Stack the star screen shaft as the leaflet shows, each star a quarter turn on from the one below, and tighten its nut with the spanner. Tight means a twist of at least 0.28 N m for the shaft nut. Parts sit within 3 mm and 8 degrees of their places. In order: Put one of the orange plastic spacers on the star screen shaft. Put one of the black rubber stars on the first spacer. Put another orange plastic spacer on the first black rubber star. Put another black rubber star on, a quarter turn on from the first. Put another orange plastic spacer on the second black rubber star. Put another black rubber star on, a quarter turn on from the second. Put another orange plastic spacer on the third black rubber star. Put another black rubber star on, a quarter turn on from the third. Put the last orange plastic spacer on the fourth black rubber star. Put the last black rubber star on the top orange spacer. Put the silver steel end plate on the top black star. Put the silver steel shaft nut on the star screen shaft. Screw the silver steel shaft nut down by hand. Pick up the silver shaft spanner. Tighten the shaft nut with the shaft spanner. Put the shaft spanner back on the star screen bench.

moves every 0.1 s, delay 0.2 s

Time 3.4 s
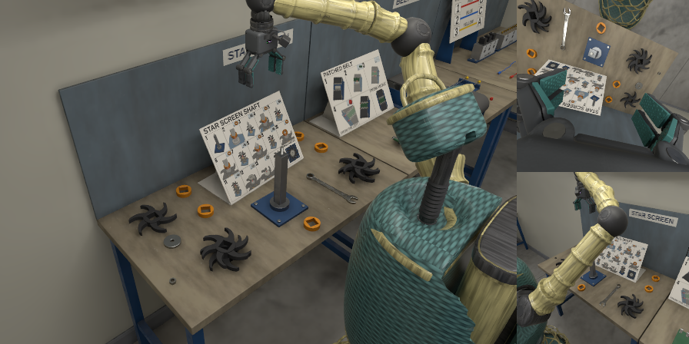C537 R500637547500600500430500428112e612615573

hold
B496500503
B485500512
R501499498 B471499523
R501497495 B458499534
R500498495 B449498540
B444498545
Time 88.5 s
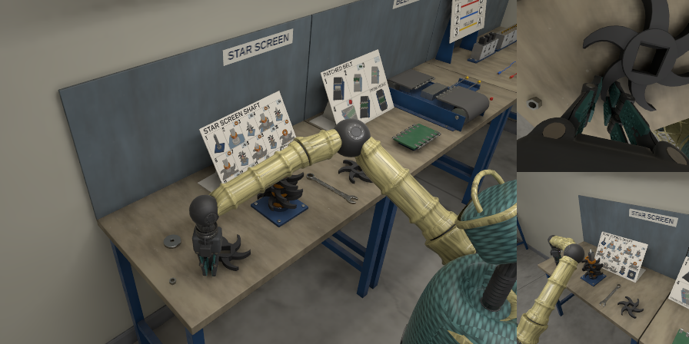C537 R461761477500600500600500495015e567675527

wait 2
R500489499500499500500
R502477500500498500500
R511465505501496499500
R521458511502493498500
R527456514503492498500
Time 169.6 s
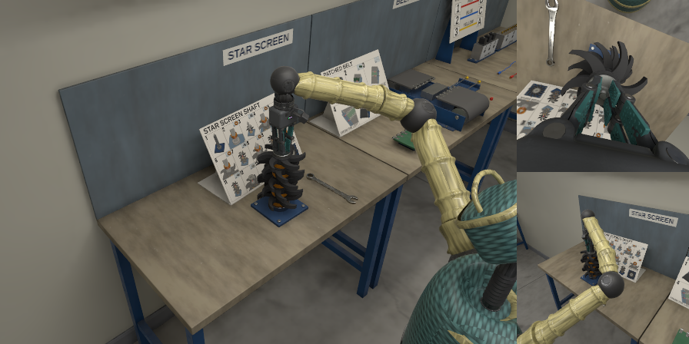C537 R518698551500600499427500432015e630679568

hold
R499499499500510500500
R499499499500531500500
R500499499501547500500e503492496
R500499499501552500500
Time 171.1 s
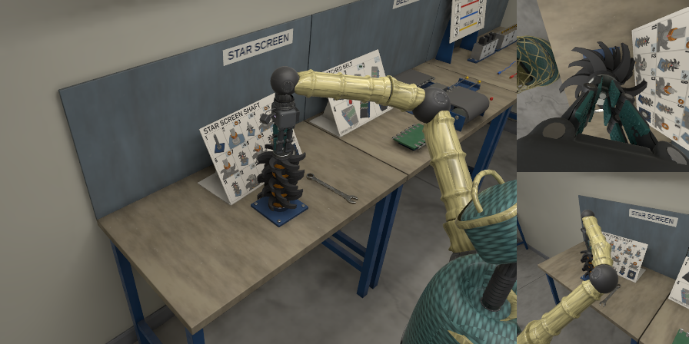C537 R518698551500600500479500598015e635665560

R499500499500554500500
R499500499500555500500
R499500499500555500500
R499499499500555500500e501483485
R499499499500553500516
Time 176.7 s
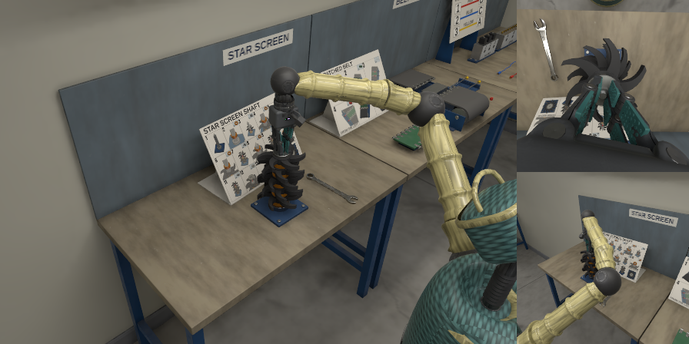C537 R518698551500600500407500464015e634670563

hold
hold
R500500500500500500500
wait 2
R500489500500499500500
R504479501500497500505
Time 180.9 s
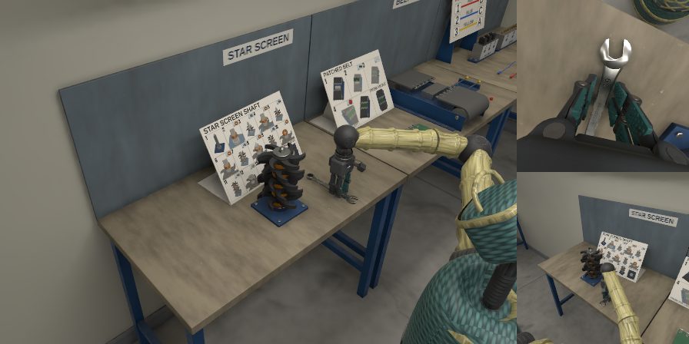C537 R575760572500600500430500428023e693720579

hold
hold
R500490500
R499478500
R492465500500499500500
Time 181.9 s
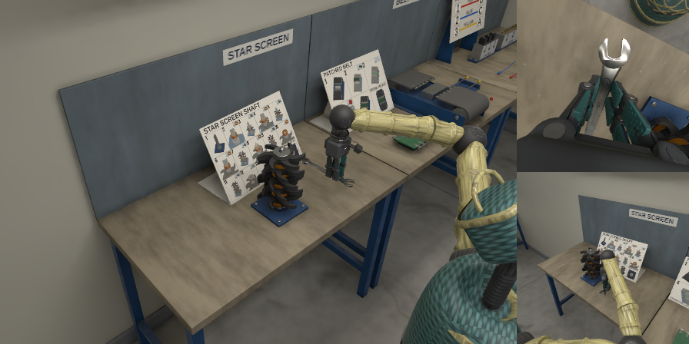C537 R568739573500600499432499427022e686710579

R474455503
R471454500
R469457497501499500500
R467460495501498501500
R465463494500498501500
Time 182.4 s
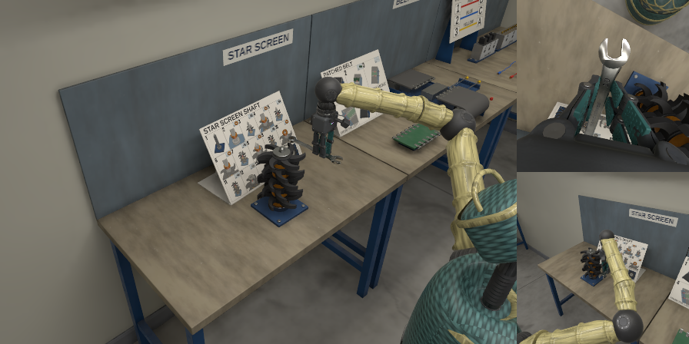C537 R553714574501600499434500425022e670693576

R463465493e464464482
R460469491501499500500e463463479
R459470488
R457474488501499501500
R455479489
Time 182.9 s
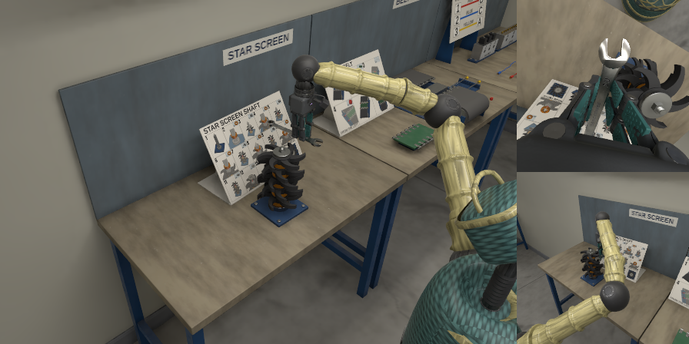C537 R533695570501600499436500423022e650675568

R454487487501499501500
R455495484501499500500
R461503485500499500500
R469507488500499501500
R483511494
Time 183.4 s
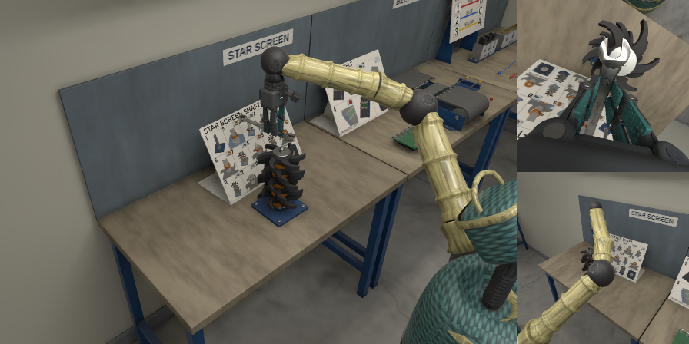C537 R509688563501600500437500422022e625666559

R495512499
R501508501
hold
hold
hold
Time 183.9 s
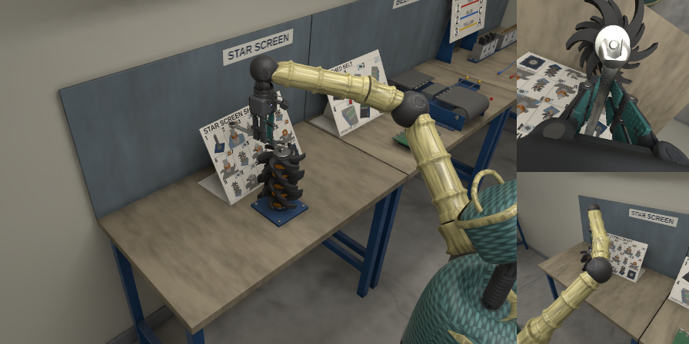C537 R502693561500600499438500422022e618667557

R494504502
R488508503500501500500
R490511502
R498509500
R504504501
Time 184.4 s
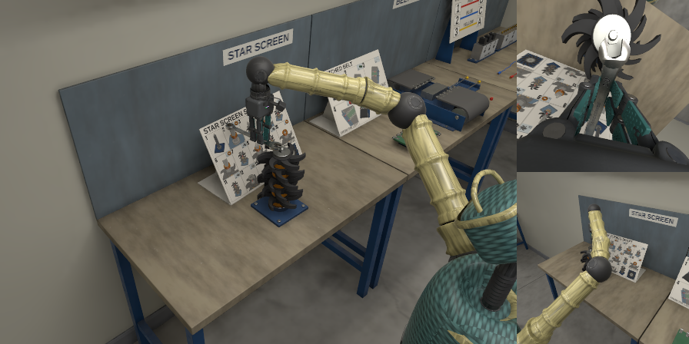C537 R499695562500600499437500422022e616668557

R505500504501502500500
R506499506500508500500
R508499508500514500500
R509499508500516500500
R509498506500516500500
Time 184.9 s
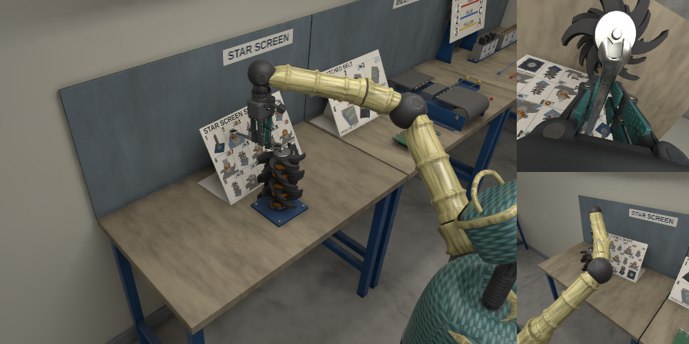C537 R501697564500600500431500428022e617669558

R510498501501513500500
R510498497501510500500
R509498495500506500500
R508499494500504500500
R508498497500507500500
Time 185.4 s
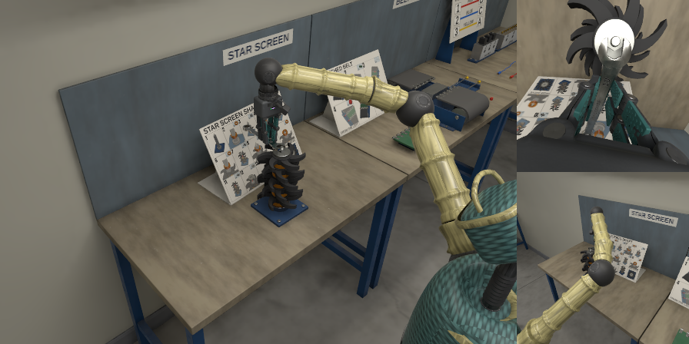C537 R507697566500600500415500447022e623667559

R507498501500511500500
R507498502500512500500
R507498502500512500500
R507498502500513500500
R506498502500512499500
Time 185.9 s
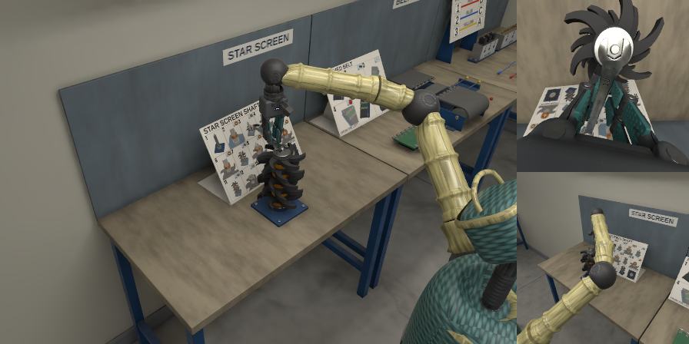C537 R510697566500600500407500462022e627667560

R503498500500507499500
hold
R500498499499501500500
hold
R501498499500502500500
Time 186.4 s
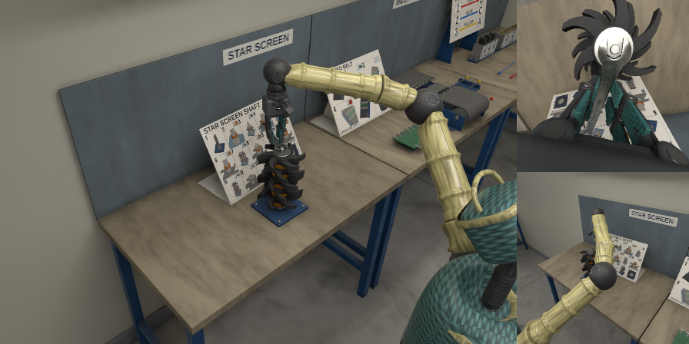C537 R512697567500600500403500475022e630666560

R504498500500508500500
R507499501499514500500
R509499501499516500500
R509499500500516500500e510494497
R510498499501516500500e510493497
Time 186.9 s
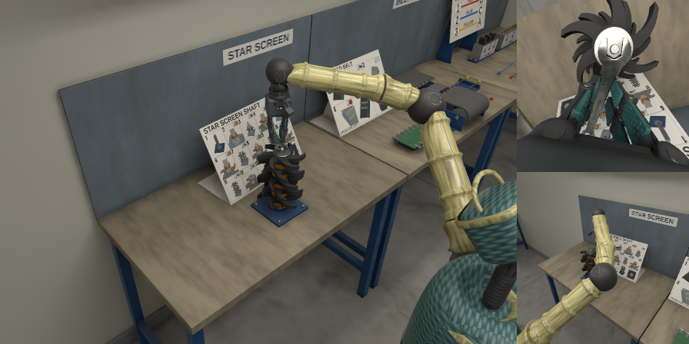C537 R515698567500600499401500489022e632666560

R510498498500516499500e510495498
R510498497500516499500
R509498497500516499500
R506498497500510499500
R503498497499504500500
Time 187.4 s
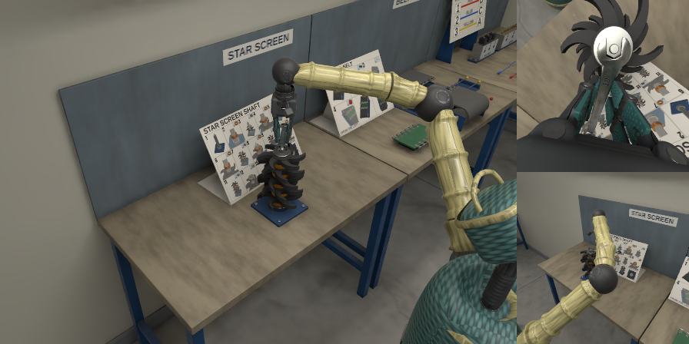C537 R519698568499600500402499518022e637663559

hold
hold
R505497497499508499500
R507497496499514499500
R506497496499511500500
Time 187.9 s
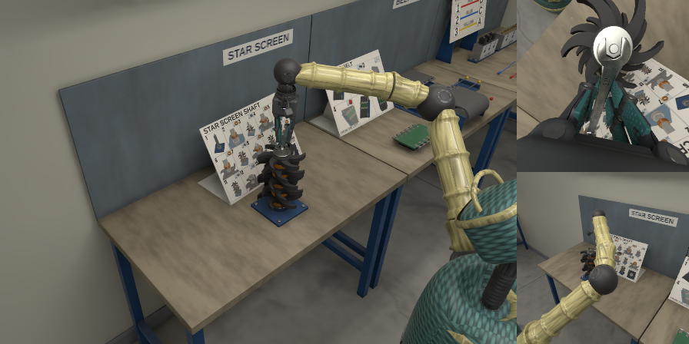C537 R520698567499600500403499524022e639663559

hold
hold
R500497498500498499500
R499496499500495499500
R499492503499495500500
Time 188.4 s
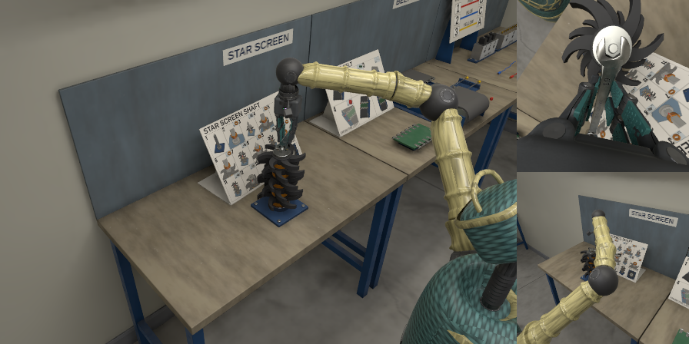C537 R522698567499600500406499534022e641662559

R502488509499496500500
R510485518500494500500
R519484523500491500500
R534493518500488500500
R545507510501485500500
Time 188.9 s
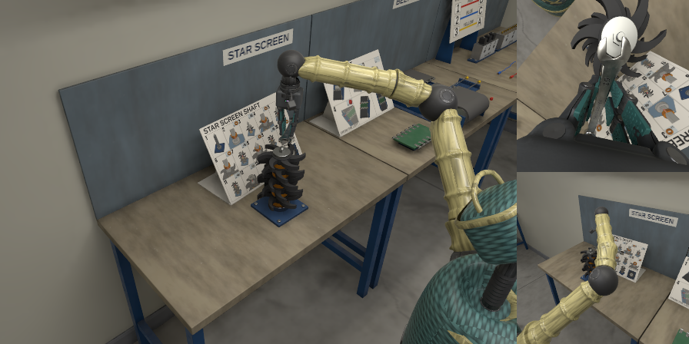C537 R524692573500600499403500524022e640662559

R547521503501484500500
R543530498500483499500
R536538496500482499500
R531542496500482499500
R527545496499482499500
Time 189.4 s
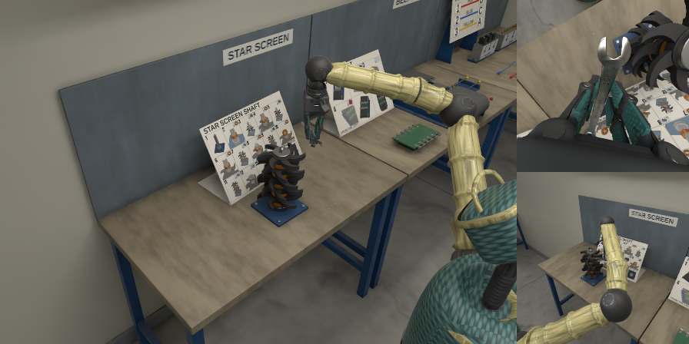C537 R547702577499600500400499495022e662673567

R525545495499482499500
R524543495500482500500
R524541495500481500500
R524543495500481499500
R524545495500482499500
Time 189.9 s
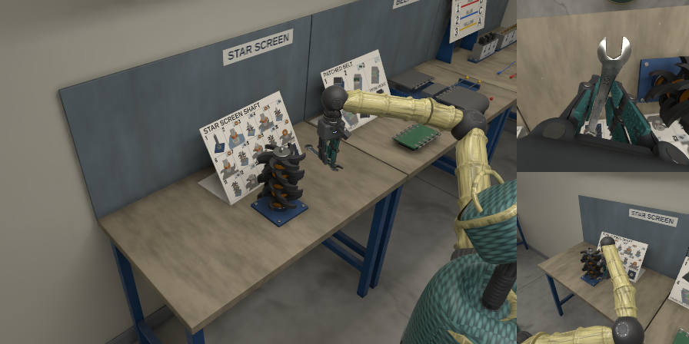C537 R561724575499600500407500464022e679692574

R523547496500482500500
R521547498500483500500
R514543498500487500500
R507536496500492500500
R502522496500496500500
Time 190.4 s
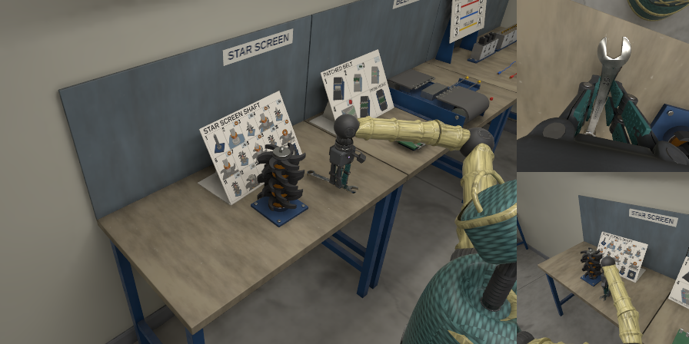C537 R574753573500600500427500432022e692712577

R500509497499499499515
R499503499499500499513
hold
hold
R500500499500500500500
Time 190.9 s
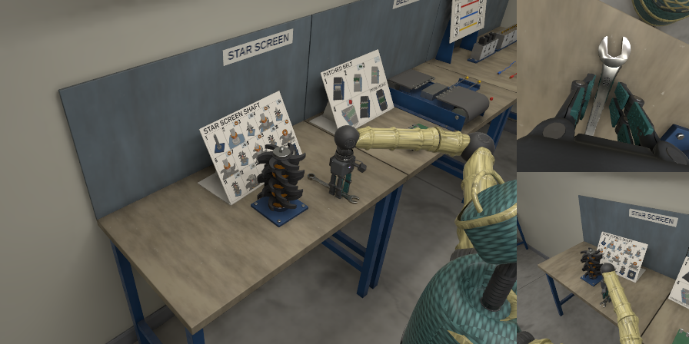C537 R575761572500600500430500428035e695717578

hold
hold
R500488500
R499475498
R497462488
R495456477
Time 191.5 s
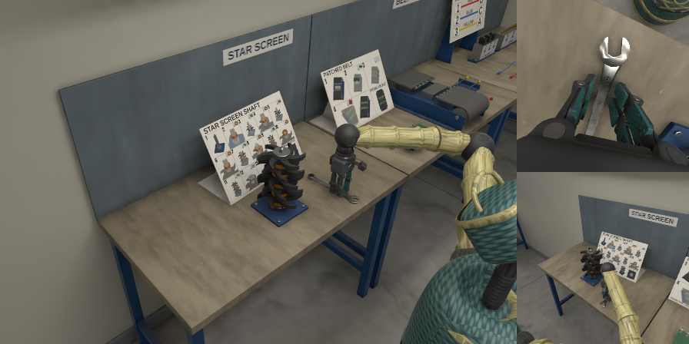C537 R575757572500600500430500428035e694716578

R492456468
R490460462
R490463460
R492466462
R494474470
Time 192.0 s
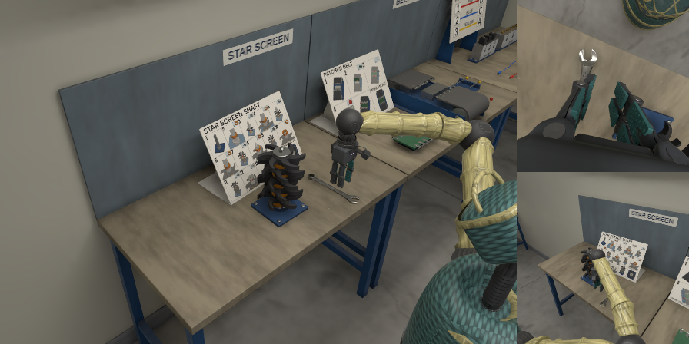C537 R572735557500600500430500428035e689703576

R495483480
R497492490
R499497496
hold
hold
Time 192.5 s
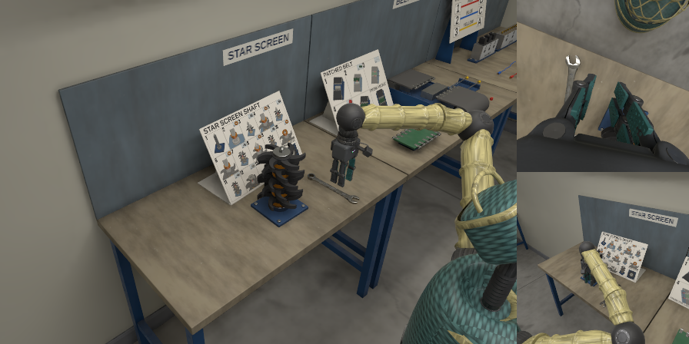C537 R569725545500600500430500428035e684692573

hold
hold
hold
hold
hold
